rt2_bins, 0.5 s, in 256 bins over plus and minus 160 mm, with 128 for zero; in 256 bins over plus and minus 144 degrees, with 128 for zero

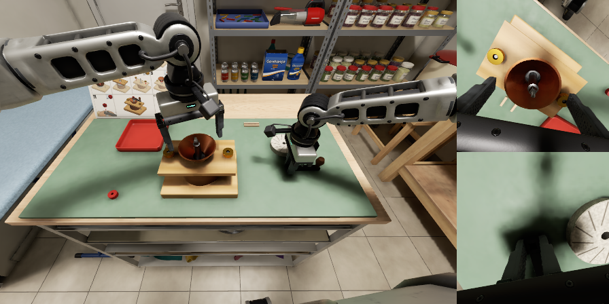R 415 -245 25, 0 0 -100, 99 -13 0, 21. L 431 25 171, 0 0 -100, -25 97 0, 110. Base. Head -8 49. Camera 117 -11 473, 65 -9 -76, -14 -99 0

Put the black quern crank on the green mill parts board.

0 128 128 128 128 128 128 144 128 128 109 128 128 128 1 128 128 128 128 128
